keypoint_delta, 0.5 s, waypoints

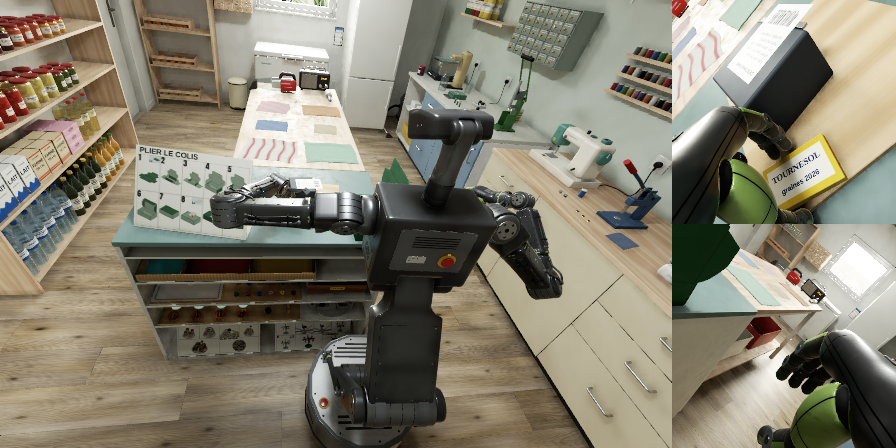R 628 688 1048, -23 91 35, -50 -42 76, 47, tips 15 16 125, 21 77 125, 4 78 125, -12 78 121, -28 80 109. L -104 808 1056, 0 100 3, -14 3 -99, 58, tips 15 -9 124, 23 -84 125, 7 -82 125, -10 -41 66, -22 -39 59. Base. Camera 1701, 8 63 77, 99 -12 0

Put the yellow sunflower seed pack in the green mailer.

R500500500502502497498498504t500500499m500499500r500500500l500500500 L500501503500500495501500504t500500500i500500500m500496500r500500500l500500500 B500500500
